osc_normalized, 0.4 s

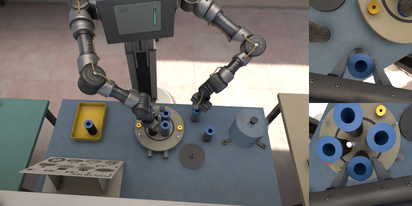R 503 7 138, -12 17 -98, 83 56 0, 54. L 435 274 91, 11 -17 -98, -83 -56 0, 54. Base. Camera 1050 -32 1319, -50 5 -86, 13 99 -2

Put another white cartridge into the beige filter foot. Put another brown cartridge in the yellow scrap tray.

[0.003, 0.001, 0.011, 0.000, 0.000, 0.000, 0.27, 0.004, -0.004, 0.011, 0.000, 0.003, -0.002, 0.26, 0.000, 0.000, 0.000]
